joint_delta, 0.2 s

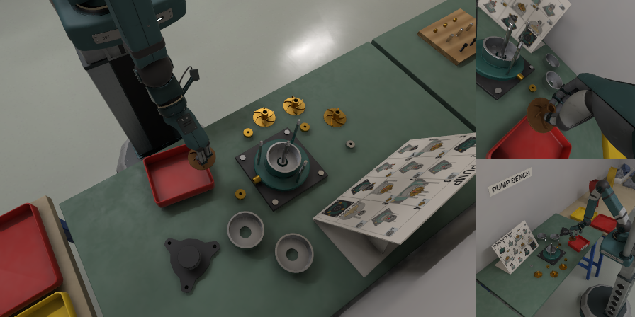R joints -6 34 138 -30 0, 473 58 148, 0 0 -100, 100 10 0, 13, tips 16 33 124, 21 63 125, 4 58 123. Torso joints 810. Base. Camera 841 -34 837, -39 22 -89, 48 88 0

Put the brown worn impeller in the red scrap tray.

R553548516437497487t503517494i499486495m500499500 B500500500
